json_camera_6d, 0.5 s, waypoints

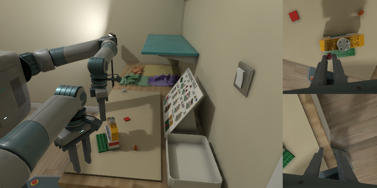R -204 243 607, -2 90 44, -55 36 -75, 36. L -186 113 845, -2 90 44, 33 42 -84, 14. Base. Camera 1384, 2 -90 -44
{"right": {"position": [-0.204, 0.243, 0.607], "rotation": [0.832, 0.257, -0.492, -0.555, 0.356, -0.752], "gripper": 0.036}, "left": {"position": [-0.186, 0.113, 0.845], "rotation": [0.943, -0.131, 0.305, 0.331, 0.421, -0.844], "gripper": 0.014}, "base": [0.000, 0.000, 0.000]}

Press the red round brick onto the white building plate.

{"right": {"position": [-0.205, 0.243, 0.607], "rotation": [0.832, 0.255, -0.493, -0.555, 0.356, -0.752], "gripper": 0.036}, "left": {"position": [-0.189, 0.148, 0.862], "rotation": [0.945, -0.129, 0.301, 0.327, 0.419, -0.847], "gripper": 0.000}, "base": [0.000, 0.000, 0.000]}
